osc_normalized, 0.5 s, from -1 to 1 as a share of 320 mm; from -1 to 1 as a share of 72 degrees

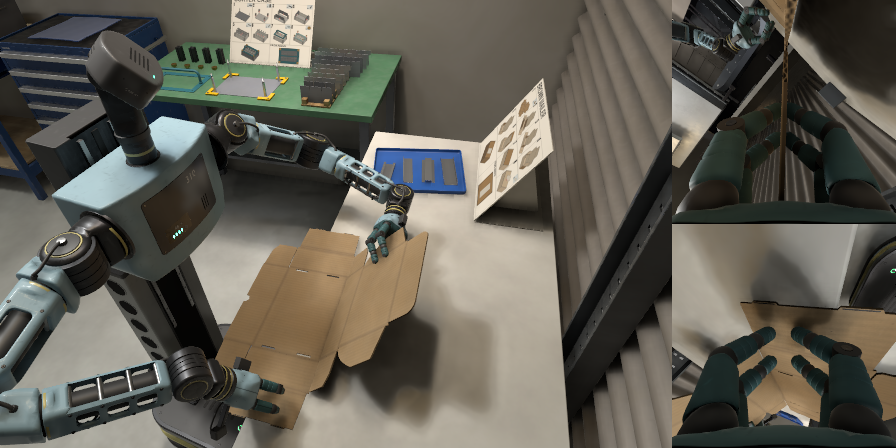R 406 -211 829, 34 38 -86, -93 2 -36, 15, tips 19 -16 131, 19 15 131, -19 16 131, -19 -16 131. L 521 158 921, 12 -99 0, 74 9 -67, 0, tips 19 5 131, 19 -6 130, -19 -7 130, -19 5 130. Base. Camera 742 -529 1687, -33 66 -67, 92 40 -6

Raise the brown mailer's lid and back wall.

[0.000, 0.000, 0.000, 0.000, 0.000, 0.000, 0.35, 0.000, 0.000, 0.000, 0.000, 0.005, 0.000, 0.000, 0.000, 0.000, 0.000, 0.000, 0.000, 0.000, 0.000, 0.000, 0.000, 0.000, 0.000, 0.30, 0.000, 0.190, 0.073, 0.000, -0.209, 0.109, 0.000, -0.212, 0.117, 0.000, 0.204, 0.095, 0.000, 0.000, 0.000]
